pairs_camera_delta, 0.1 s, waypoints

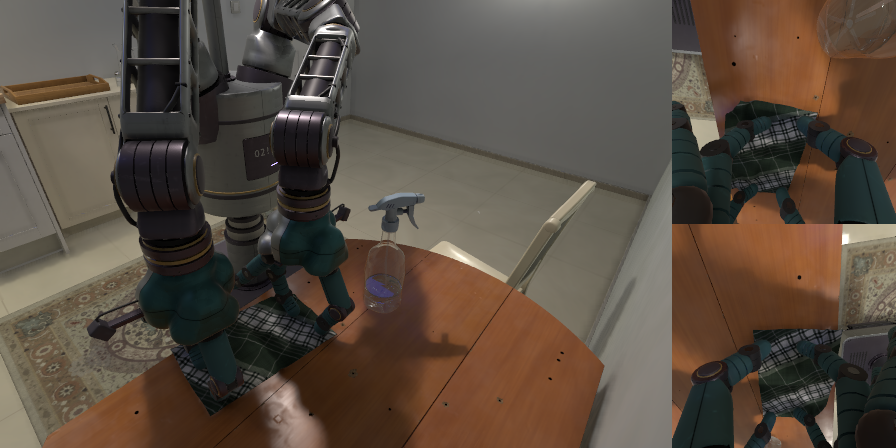R -207 238 618, -3 84 54, -65 -43 63, 44, tips 0 -37 232, 37 164 206, 0 35 234, -37 164 207. L -56 172 731, -2 84 53, 80 34 -50, 44, tips 0 38 232, 37 -161 210, 0 -35 234, -37 -162 208. Camera 1354, 2 -85 -53

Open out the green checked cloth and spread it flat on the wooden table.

R: position x=+0 y=+3 z=+0 rotation rx=-0.5 ry=-0.4 rz=-0.7 grip=+1 thumb thumb_x=+0 thumb_y=-1 thumb_z=+0 index index_x=+0 index_y=+0 index_z=+0 middle middle_x=+0 middle_y=+0 middle_z=+1 ring ring_x=+0 ring_y=+0 ring_z=+1 | L: position x=+0 y=+3 z=+1 rotation rx=-0.5 ry=-0.3 rz=-0.5 grip=+1 thumb thumb_x=+0 thumb_y=+1 thumb_z=+0 index index_x=+0 index_y=-5 index_z=-4 middle middle_x=+0 middle_y=+0 middle_z=+0 ring ring_x=+0 ring_y=-2 ring_z=-2
